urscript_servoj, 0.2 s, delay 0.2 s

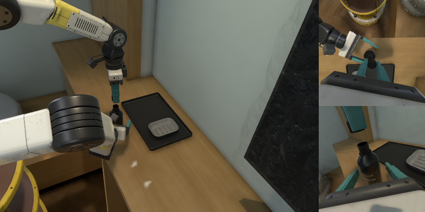R joints 20 65 25 112 -60 -35 -13, 653 81 55, 48 77 -42, 85 -53 0, 93. L joints -37 48 -45 89 27 57 153, 655 87 187, 0 0 -100, 24 97 0, 29. Camera 379 -696 849, 40 65 -65, 88 -47 7
servoj([0.3521, 1.1310, 0.4375, 1.9502, -1.0467, -0.6097, -0.2343]) # right
rq_move(39) # right
servoj([-0.6388, 0.8333, -0.7878, 1.5497, 0.4760, 0.9895, 2.6667]) # left
rq_move(189) # left

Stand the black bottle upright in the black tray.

servoj([0.3374, 1.1461, 0.4387, 1.9289, -1.0393, -0.6040, -0.2333]) # right
rq_move(46) # right
servoj([-0.6672, 0.8405, -0.8050, 1.5519, 0.4912, 0.9958, 2.7424]) # left
rq_move(212) # left
